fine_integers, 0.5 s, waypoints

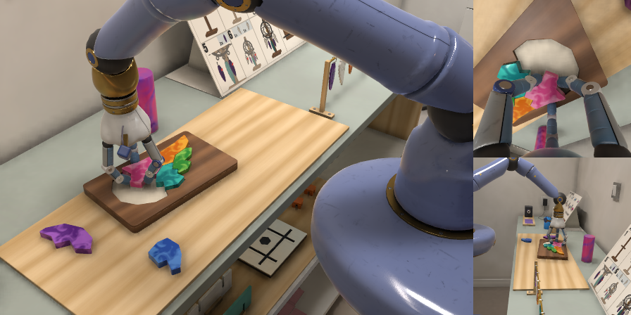R 566 141 44, -2 -3 -100, 96 27 -3, 45, tips 0 -27 147, 14 9 146, -41 23 147. Base. Camera -28 638 640, 47 -65 -60, -81 -59 0
56617,14150,4431,18880,25007,-592,4475,0,-2683,14693,1447,920,14629,-4112,2308,14709,0,0,0

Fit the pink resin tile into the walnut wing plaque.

56615,14156,4455,18876,25006,-595,6690,0,-3926,14615,2153,1292,14597,-4902,2757,14679,-5,0,0
